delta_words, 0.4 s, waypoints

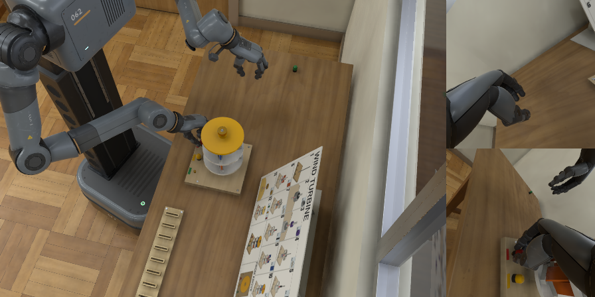R -99 1291 766, 26 93 -26, 78 -4 63, 7, tips 17 33 124, 24 56 125, 6 57 124, -14 43 56. L 61 1181 950, 3 100 0, -99 3 10, 30, tips 17 -23 124, 26 -70 125, 6 -70 124, -13 -40 67. Base. Camera 1337, -2 87 49, 100 2 0

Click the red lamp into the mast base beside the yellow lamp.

R down 6 tipaway 0 close 7t503517495i499488496m500494497r500500500 L right 0 open 1t500500500i500500500m500500500r500500500 B500500500
